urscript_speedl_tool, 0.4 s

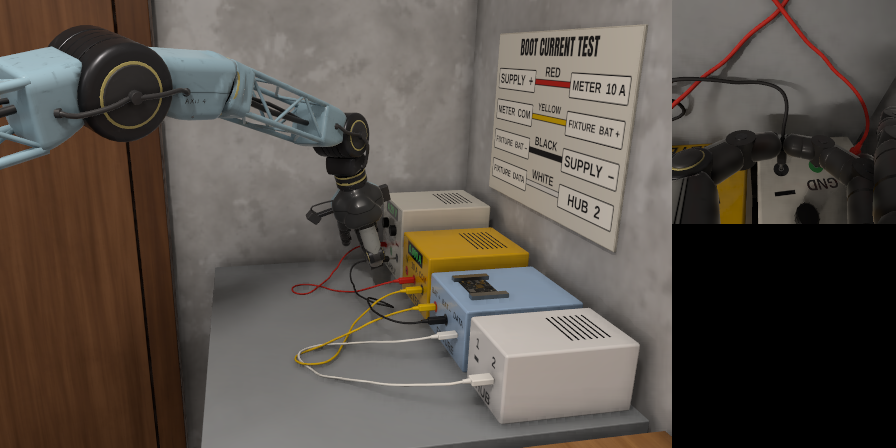R 72 409 1128, 24 95 22, -22 -17 96, 1, tips 0 -15 159, 30 106 172, 0 9 161, -30 95 177. Camera 1261, 0 28 96, 100 0 0

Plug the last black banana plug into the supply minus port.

speedl(in_tool([-0.012, -0.003, 0.003, 0.00, 0.00, 0.00]), a=5)
rq_move(255)
set_thumb([0.000, 0.000, 0.000])
set_index([0.000, 0.000, 0.000])
set_middle([0.000, 0.000, 0.000])
set_ring([0.000, 0.000, 0.000])
